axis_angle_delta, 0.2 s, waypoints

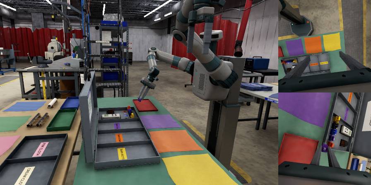R 558 -146 117, 50 22 -84, 84 10 53, 24. L 459 562 526, 0 0 -100, 0 100 0, 128. Base. Camera 862 1320 537, -19 -95 -24, -98 19 2

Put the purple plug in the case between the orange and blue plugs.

right position: 0.9 0.9 0.2; rotation: -0.68 -0.27 0.69 9.8; gripper: 2.0
left position: 0.0 0.0 0.0; rotation: 0.81 0.58 0.03 0.1
base: 0.0 0.0 0.0
